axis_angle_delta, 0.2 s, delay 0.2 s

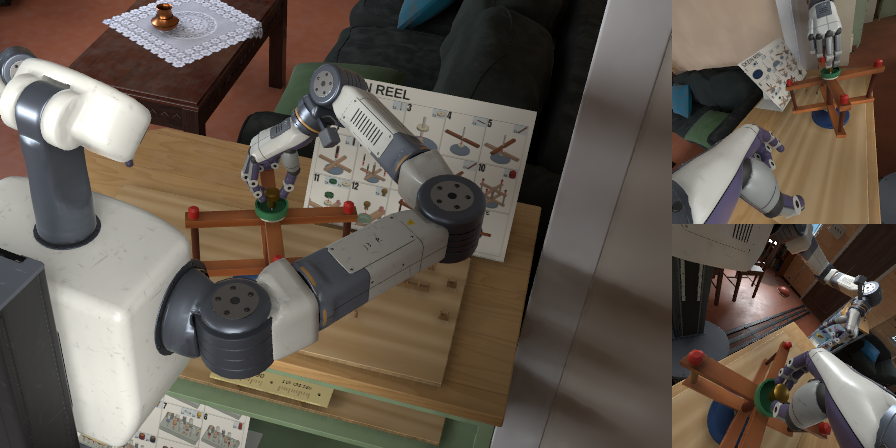R 492 -64 961, 0 -1 -100, -46 89 -1, 20, tips 15 29 124, 25 64 125, 6 64 125, -10 40 61, -21 40 55. L 457 252 931, -21 -27 -94, -79 62 0, 46, tips 15 -5 125, 15 -89 126, 6 -43 74, -10 -40 66, -21 -39 59. Base. Camera -631 -614 1928, 72 28 -64, 40 -92 6

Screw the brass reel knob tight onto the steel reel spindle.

right position: 0.0 0.0 0.0; rotation: 0.01 -0.01 -1.00 46.2; gripper: 0.5; thumb: 0.2 1.5 -0.4; index: -0.1 -0.7 -0.2; middle: 0.0 -0.7 -0.2; ring: 0.0 0.1 -0.3; little: 0.0 0.0 -0.2
left position: 0.0 0.0 0.0; gripper: 4.5; thumb: 0.0 0.0 0.0; index: 0.0 0.0 0.0; middle: 0.0 0.0 0.0; ring: 0.0 0.0 0.0; little: 0.0 0.0 0.0
base: 0.0 0.0 0.0
